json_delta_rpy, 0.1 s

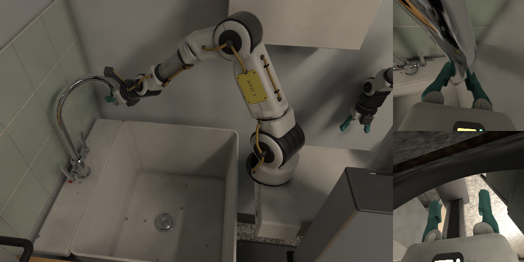R 385 -177 936, 0 0 -100, 0 -100 0, 72. L 275 685 1094, 33 77 -55, 92 -39 0, 17. Camera -445 325 1718, 69 8 -72, 12 -99 1

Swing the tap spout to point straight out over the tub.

{"left": {"position": {"x": -8.7, "y": -10.3, "z": 0.1}, "grip": 0.19}}
